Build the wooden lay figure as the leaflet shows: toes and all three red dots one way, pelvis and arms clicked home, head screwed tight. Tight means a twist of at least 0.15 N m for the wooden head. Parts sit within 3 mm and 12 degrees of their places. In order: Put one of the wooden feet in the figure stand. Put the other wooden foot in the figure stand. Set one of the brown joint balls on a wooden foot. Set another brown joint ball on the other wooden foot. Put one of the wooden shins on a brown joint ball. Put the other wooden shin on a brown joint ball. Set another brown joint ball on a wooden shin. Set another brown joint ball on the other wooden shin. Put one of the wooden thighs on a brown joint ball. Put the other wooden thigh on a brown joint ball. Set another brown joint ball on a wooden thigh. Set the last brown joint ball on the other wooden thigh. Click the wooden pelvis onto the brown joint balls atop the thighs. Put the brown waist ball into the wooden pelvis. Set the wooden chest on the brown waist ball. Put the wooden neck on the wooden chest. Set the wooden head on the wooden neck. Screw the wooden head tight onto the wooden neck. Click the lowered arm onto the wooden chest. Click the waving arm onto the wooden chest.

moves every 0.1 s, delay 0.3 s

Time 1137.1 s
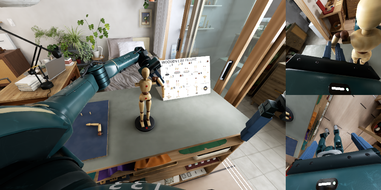C538 R567555276499600500586500449110e622534237 L523573364552541425420555475014e457550341 E531538

L500504500
hold
hold
L500500500500500500500
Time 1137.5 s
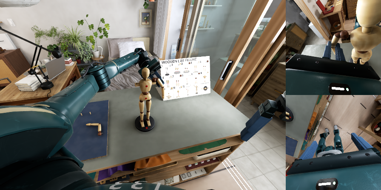C538 R567555276499600500586500449110e622534237 L523574364552540424420555475014e458551340 E531538

hold
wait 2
L500500500500500500514
L500500500500500500511
hold
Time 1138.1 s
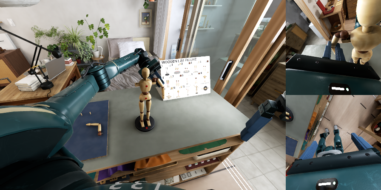C538 R567555276499600500586500449110e622534237 L523574364552540424420555475014e458551340 E531538

hold
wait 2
L496503512506497502500
L491505522512493505506
L477507523515493507500
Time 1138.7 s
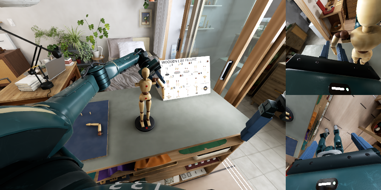C538 R567555276499600500586500449110e622534237 L523574364552540424420555475025e458551340 E531538

L463511518514496509500
L451515511512498510500
L446518505509499510500
L443521503506498510500
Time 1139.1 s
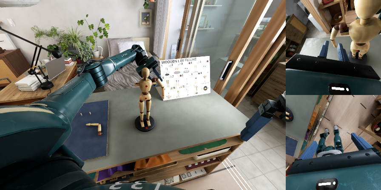C538 R567555276499600500586500449110e622534237 L519576371554553435419553477031e453548341 E531538

L444522504505496510500
L445522508504494510500
L446522510503492509500
L448525507502492509500
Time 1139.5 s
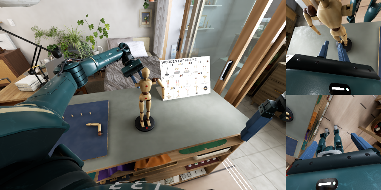C538 R567555276499600500586500449110e622534237 L497584374547569445412544481031e435548339 E531538

L450529501500493509500
L455534491498496510500e479503490
L460538483496498510500e481502490
L462539477494500510500e483505489
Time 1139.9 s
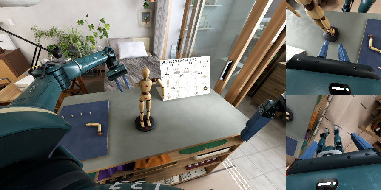C538 R567555276499600500586500449110e622534237 L474593377542577453410533473031e422548334 E531538

L462538473494501509500
L462535470493501509500
L463533468493501508500
L468532468494501507500
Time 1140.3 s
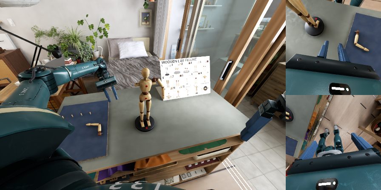C538 R567555276499600500586500449110e622534237 L456609371533580450407518468031e413550329 E531538

L474530469494500506500
L485524474496500504500
L494518482
L499510491
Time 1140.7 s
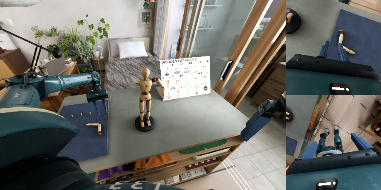C538 R567555276499600500586500449110e622534237 L441624358523578442405505468031e406552324 E531538

L500503497499500500500
hold
hold
hold
